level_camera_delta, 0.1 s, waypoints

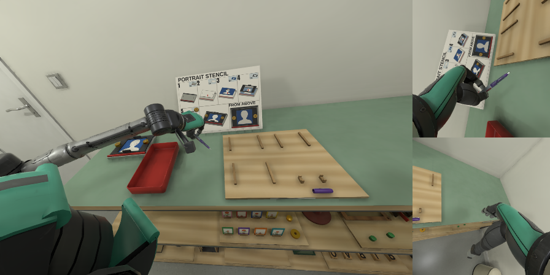R 433 166 111, 0 100 0, 65 0 76, 96, tips 15 -12 123, 21 106 124, 4 106 125, -13 107 122, -28 104 102. L -88 305 450, -18 86 47, -77 18 -61, 0, tips 18 -36 125, 17 -57 125, 7 -45 63, -10 -43 56, -22 -42 51. Base. Head 41 26. Camera 408, -8 58 81, 99 14 0

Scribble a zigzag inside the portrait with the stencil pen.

R500500500500500500500t500500500 L592499456488478489500t502474489i503524489m500500500r500501501l500500500 B500500500 E499500
